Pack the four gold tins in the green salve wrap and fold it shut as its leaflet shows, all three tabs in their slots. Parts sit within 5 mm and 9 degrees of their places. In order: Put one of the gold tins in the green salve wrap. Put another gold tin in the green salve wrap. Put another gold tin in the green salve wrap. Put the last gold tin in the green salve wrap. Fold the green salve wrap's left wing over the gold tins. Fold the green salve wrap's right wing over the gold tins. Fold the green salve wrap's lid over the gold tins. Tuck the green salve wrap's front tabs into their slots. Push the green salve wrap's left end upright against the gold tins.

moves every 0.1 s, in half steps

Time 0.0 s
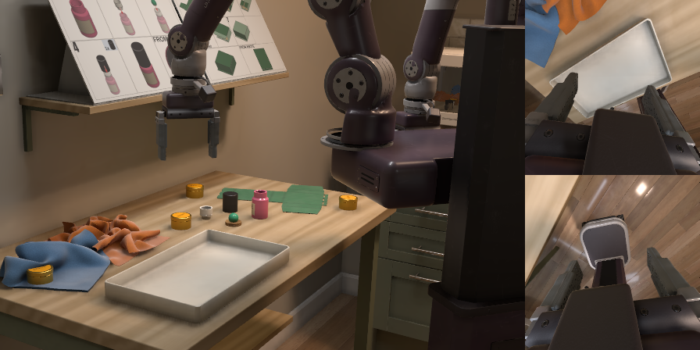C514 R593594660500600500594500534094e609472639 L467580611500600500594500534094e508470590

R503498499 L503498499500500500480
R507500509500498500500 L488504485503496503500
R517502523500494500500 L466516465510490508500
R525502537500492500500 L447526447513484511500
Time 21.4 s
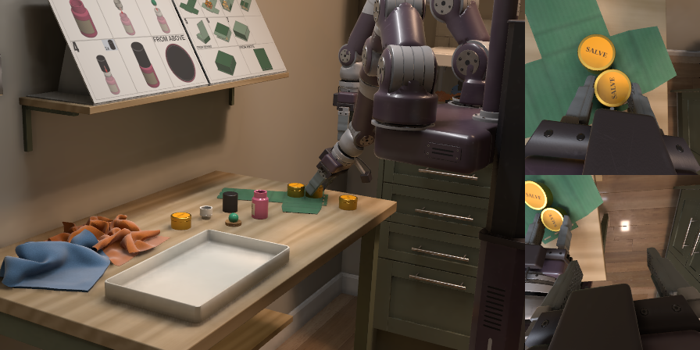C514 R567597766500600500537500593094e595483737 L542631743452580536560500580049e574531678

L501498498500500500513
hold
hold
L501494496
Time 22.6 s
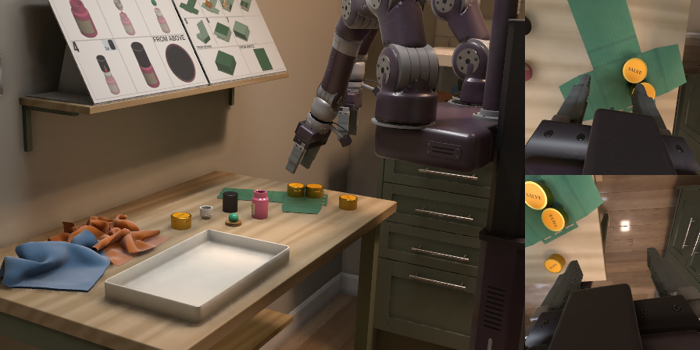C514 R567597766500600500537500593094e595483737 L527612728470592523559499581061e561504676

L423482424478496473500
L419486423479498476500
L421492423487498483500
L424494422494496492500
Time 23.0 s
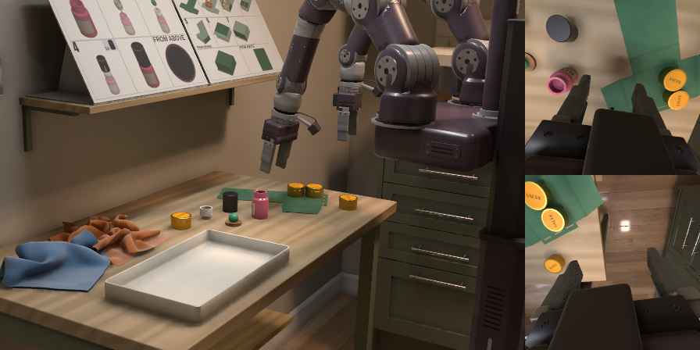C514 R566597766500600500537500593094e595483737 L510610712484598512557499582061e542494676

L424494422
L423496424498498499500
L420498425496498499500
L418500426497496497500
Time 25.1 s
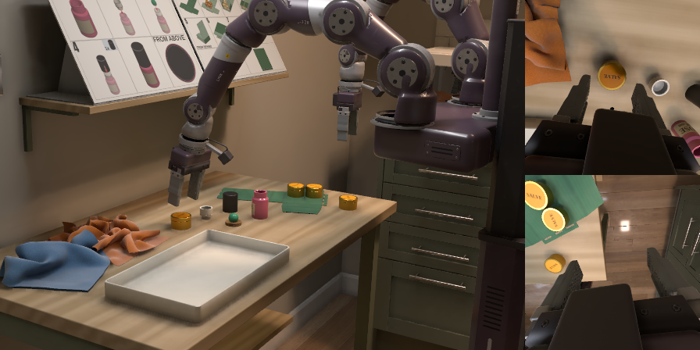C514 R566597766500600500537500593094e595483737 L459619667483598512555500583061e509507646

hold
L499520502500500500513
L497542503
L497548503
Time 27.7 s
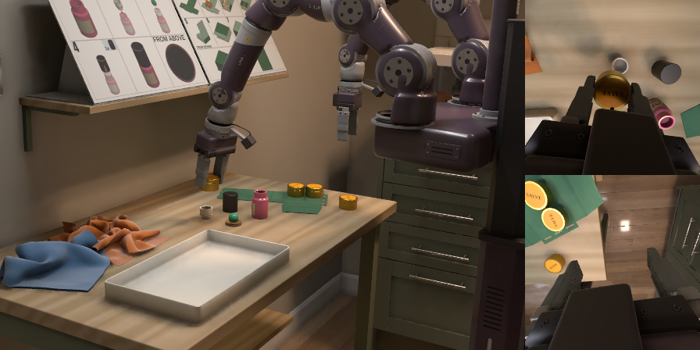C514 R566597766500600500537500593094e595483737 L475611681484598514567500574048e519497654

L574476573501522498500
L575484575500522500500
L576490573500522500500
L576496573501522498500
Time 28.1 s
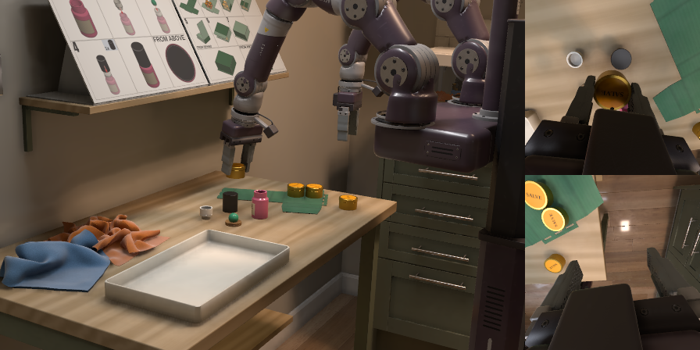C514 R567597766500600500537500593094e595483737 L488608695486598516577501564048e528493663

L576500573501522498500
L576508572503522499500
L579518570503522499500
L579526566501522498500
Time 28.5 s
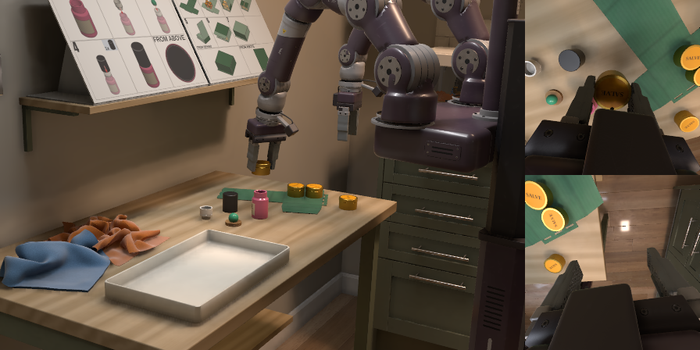C514 R567597766500600500537500593094e595483737 L507610713489598518587500549048e536494673

L577532565500522500500
L572534561502520501500
L565532555503518499500
L556530545503516499500
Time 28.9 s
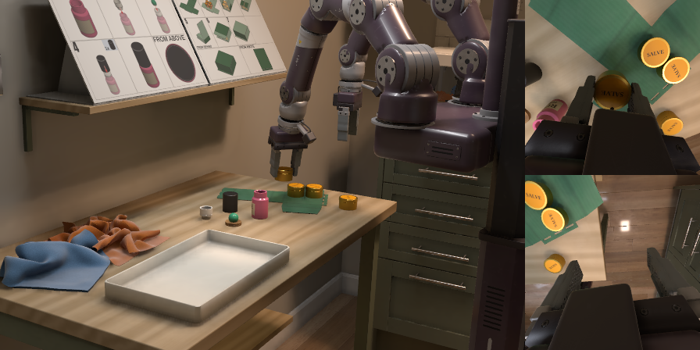C514 R567597766500600500537500593094e595483737 L522617726492598519593501536048e544501682

L549526536502514501500
L536518525500510500500
L518508510
hold
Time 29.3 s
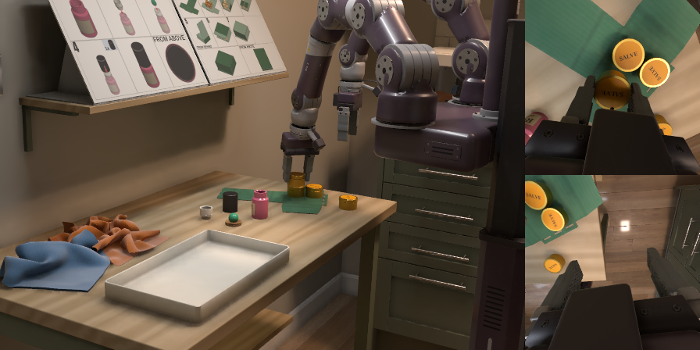C514 R567597766500600500537500593094e595483737 L529621732493598519596501529048e548506687

L501498498
hold
L499508497
L498528495
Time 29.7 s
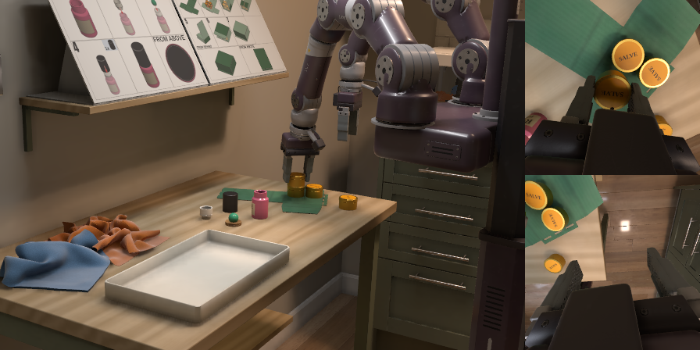C514 R567597766500600500537500593094e595483737 L529622732494598520596500529048e548506687

L496538494
L498538495
L499530496
L501522496502500501500
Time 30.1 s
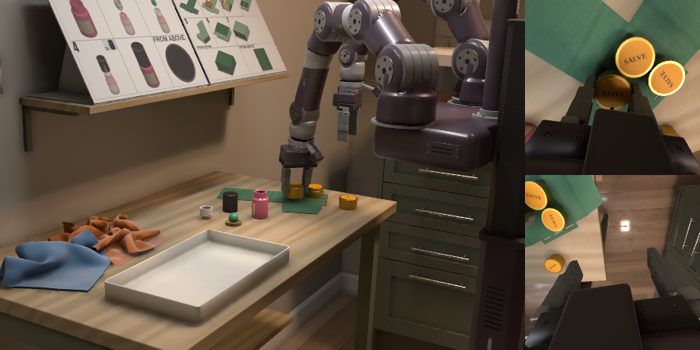C514 R567597766500600500537500593094e595483737 L528630731494598519596500529048e546513689

L501512496
hold
hold
L501498498
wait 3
L499498496
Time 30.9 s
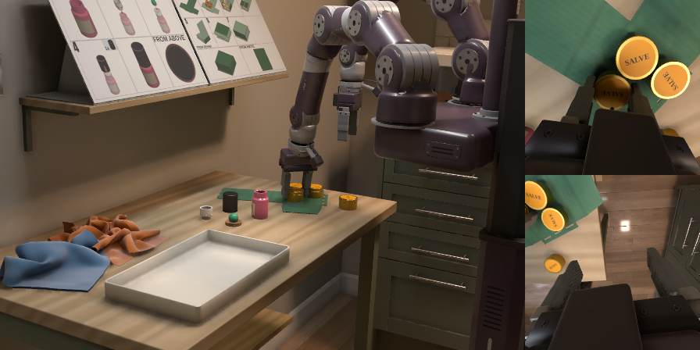C514 R567597766500600500537500593094e595483737 L528632731494598520596500529048e546515689

hold
hold
hold
L501498498500500500515
L501498498500500500513
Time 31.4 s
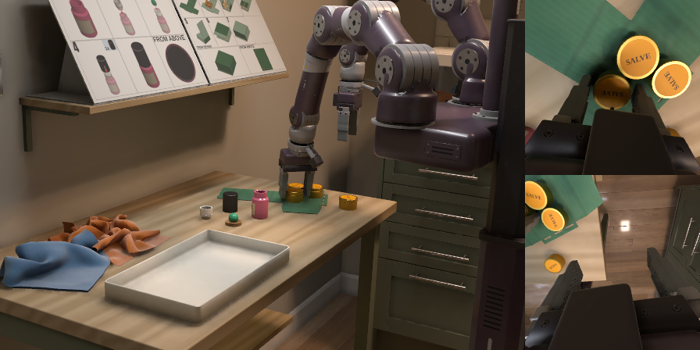C514 R567597766500600500537500593094e595483737 L528632731494598520596500529063e546515689

hold
hold
L501484498
L503456499
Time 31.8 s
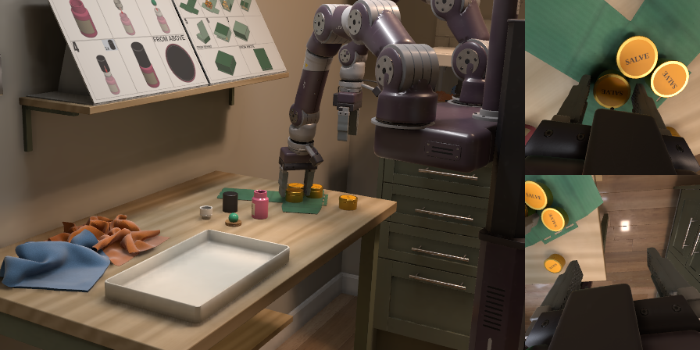C514 R567597766500600500537500593094e595483737 L528630731494598520596500529061e546514688

L515436493498498499500
L541430481495492496500
L568446471491484495500
L592478462486478493500
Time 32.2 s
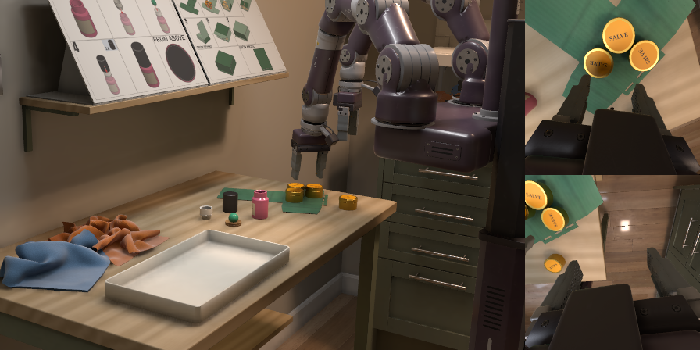C514 R567597766500600500537500593094e595483737 L539618727495599515593499537061e552501686

L602500458484474492500
L604506458484474492500
L597506460486478493500
L585506464486480491500
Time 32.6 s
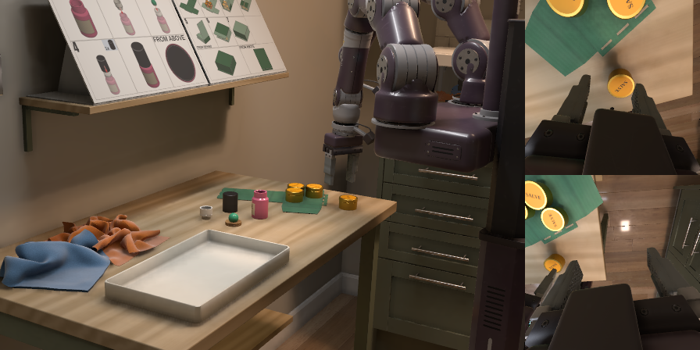C514 R567597766500600500537500593094e595483737 L557619719497600505586500552061e565498688

L559502476490486492500
L530500487495494496500
hold
hold
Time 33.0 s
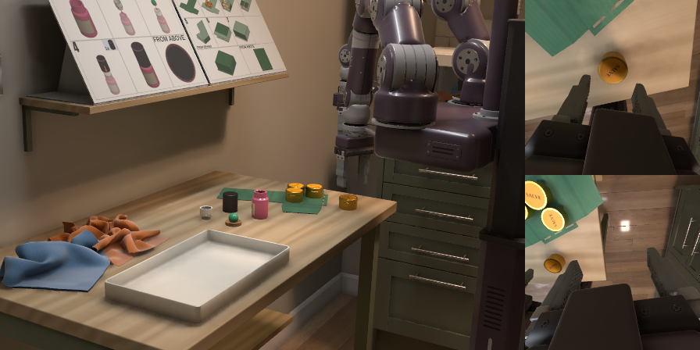C514 R567597766500600500537500593094e595483737 L565619717500600500582500557061e569498688

hold
L499522497500500500515
L499544497
L499552497
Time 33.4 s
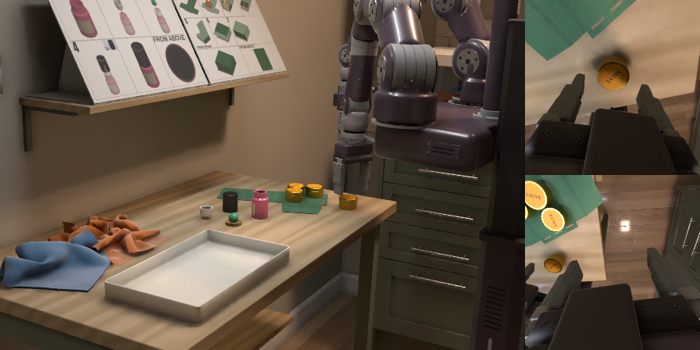C514 R567597766500600500537500593094e595483737 L565626717500600500582500557076e569502690

L499548497
L499540497
L499528496
L499514496
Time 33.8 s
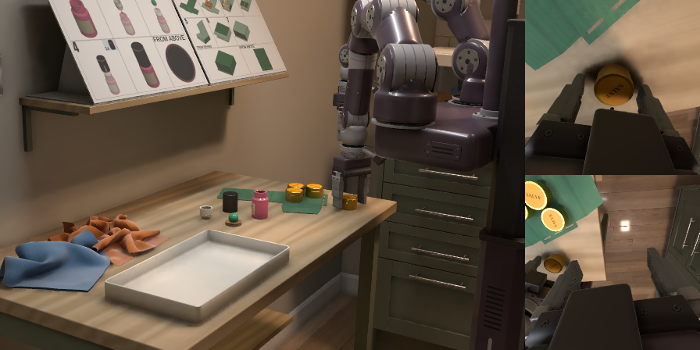C514 R567597766500600500537500593094e595483737 L565634717500600500582500557076e568510693

L501504498
hold
hold
L501498498500500500460
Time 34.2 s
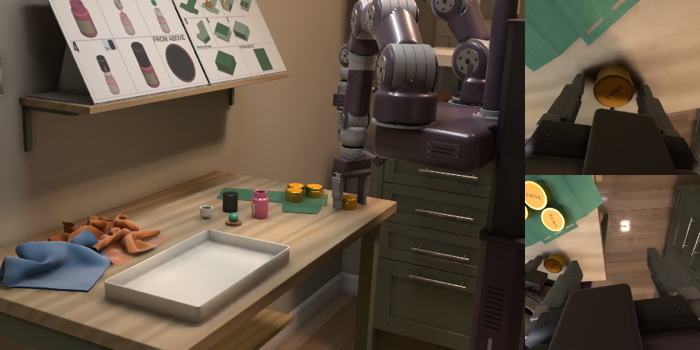C514 R567597766500600500537500593094e595483737 L565634717500600500582500557076e568511693

L501498498500500500460
L501498498500500500460
hold
L499494497
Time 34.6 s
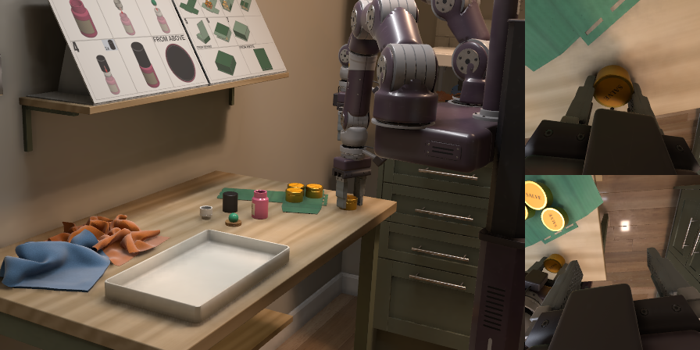C514 R567597766500600500537500593094e595483737 L565634717500600500582500557048e568511693

L499470497
L496448501502498501500
L469442515500496500500
L441450528500494500500
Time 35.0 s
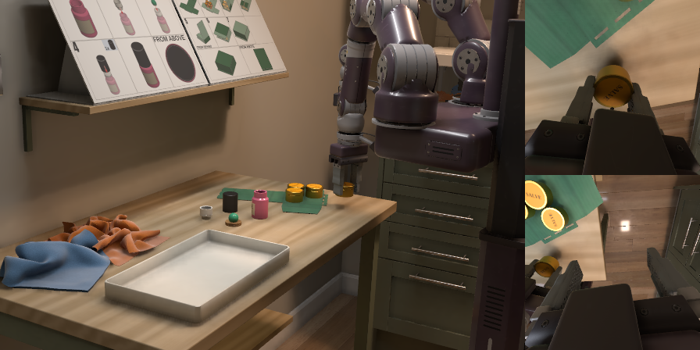C514 R567597766500600500537500593094e595483737 L560624719500600500581500558048e566504690

L426474535500492500500
L425496537500490500500
L433506534500492500500
L446504526501494503500
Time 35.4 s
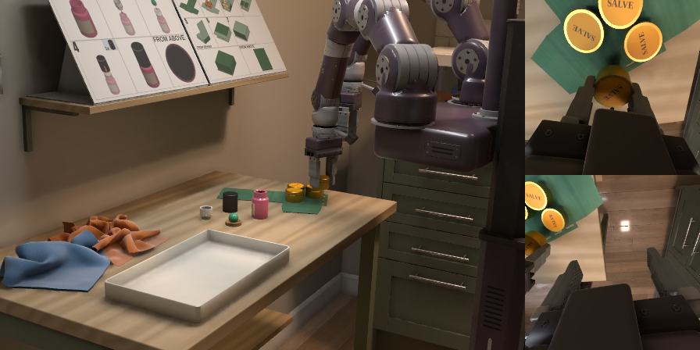C514 R566597766500600500537500593094e595483737 L545623727501600500577500563048e557506691

L470502513501496503500
hold
L499498497
hold
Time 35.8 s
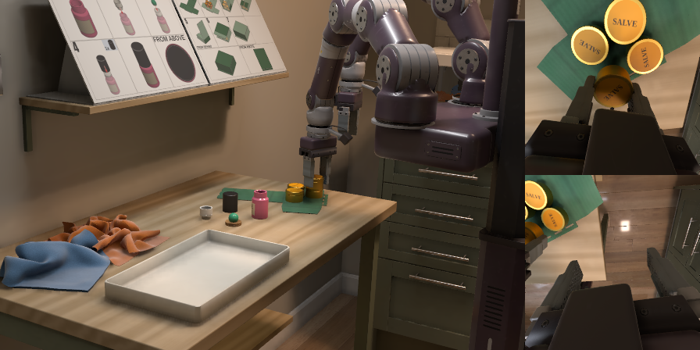C514 R567597766500600500537500593094e595483737 L543623728500600500577500564048e555508691

L501502498
L501516498
L503530499
L501536498
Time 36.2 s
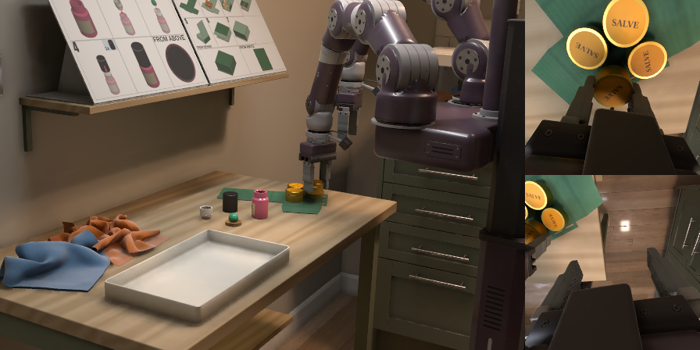C514 R567597766500600500537500593094e595483737 L543627728500600500577500564048e555511692

L501532498
L501526496
L501518498
L501510498
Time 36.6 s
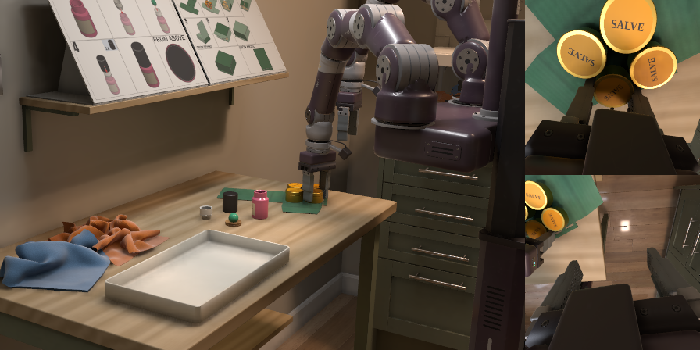C514 R567597766500600500537500593094e595483737 L543633728500600500577500564048e554517693

hold
hold
L499500496500500500514
L499500496500500500510
L501498498
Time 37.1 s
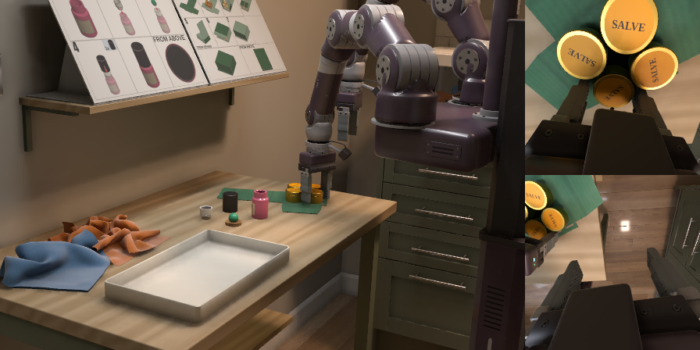C514 R567597766500600500537500593094e595483737 L543634728500600500577500564060e554517693

hold
L501486498
L501468496
L501450496
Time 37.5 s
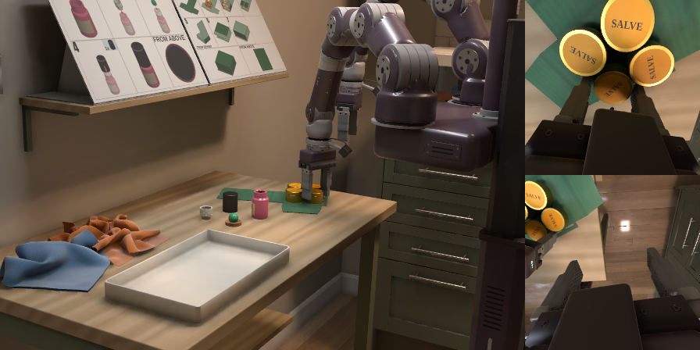C514 R567597766500600500537500593094e595483737 L543631728500600500577500564058e554514693

L501440496
L501438496
L501444498
L501458498
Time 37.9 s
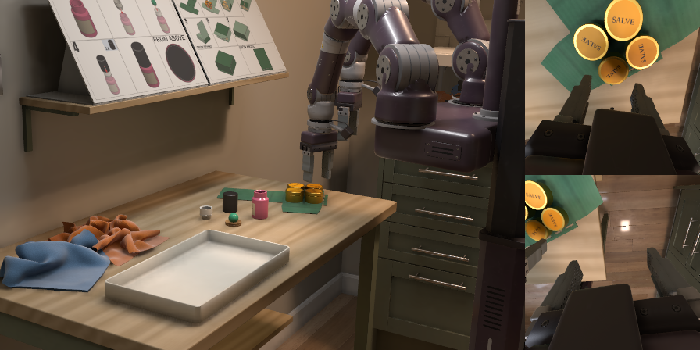C514 R567597766500600500537500593094e595483737 L543618728500600500577500564058e556504689

hold
L501496498
hold
L501498498
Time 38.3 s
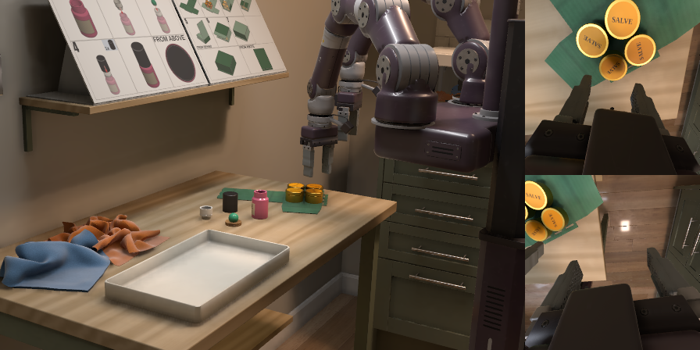C514 R567597766500600500537500593094e595483737 L543616728500600500577500564058e556502689

B500497501
B501490506
B501479512
B502467518
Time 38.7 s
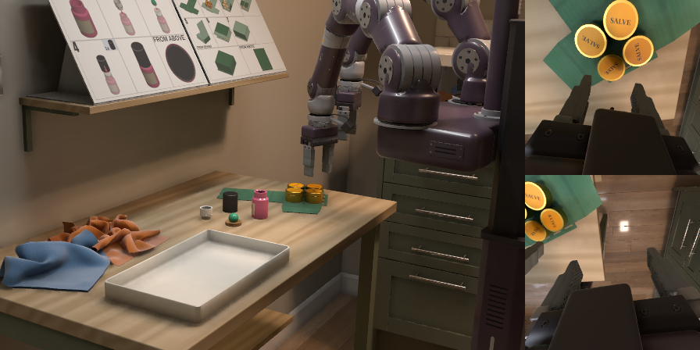C514 R566597767500600500536500593094e596483740 L543616729500600500576500565058e558502691

B503457523
B504449527
B505442531
B505439534
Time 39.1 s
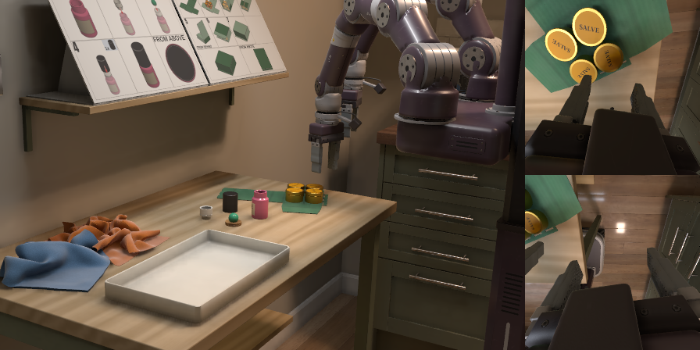C514 R569597780500600500529500596094e600483756 L549616740500600500571500570058e566502704

B505437535
B505438534
B505440533
B504444530
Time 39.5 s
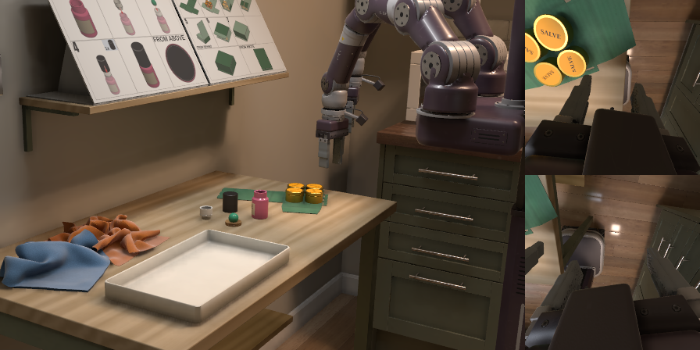C514 R570597799500600500518500598094e604483777 L555616758500600500562500578058e575502722

B504451527
B503459522
B502470516
B501481510
